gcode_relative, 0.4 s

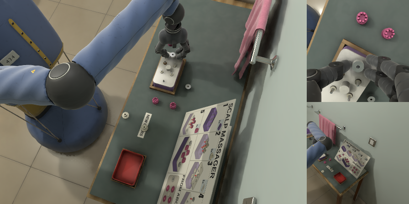R 658 329 86, 0 1 -100, 82 57 0, 28, tips 0 -26 176, 15 25 178, -15 24 178. Camera 942 -239 1114, -23 30 -93, 87 48 -5

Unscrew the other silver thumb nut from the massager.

G91 G1 X0.4 Y-0.1 Z-0.3 A0.0 B0.0 C0.0 S22.0
M100 (thumb) 0.0 4.0 -0.1
M100 (index) 0.0 -5.8 -0.3
M100 (middle) 0.0 -4.3 -0.1
